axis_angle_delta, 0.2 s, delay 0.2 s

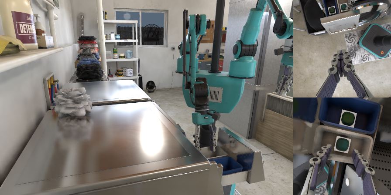R 610 116 923, 22 22 -95, 71 -71 0, 58. L 467 367 1181, 18 -18 -97, -71 -71 0, 0. Camera 1401 271 1385, -83 -48 -28, -50 87 0

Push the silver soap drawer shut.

right position: -1.6 -1.6 7.1; rotation: 0.00 0.09 1.00 0.1
left position: 0.0 0.0 0.0; rotation: 0.99 -0.11 0.05 0.1
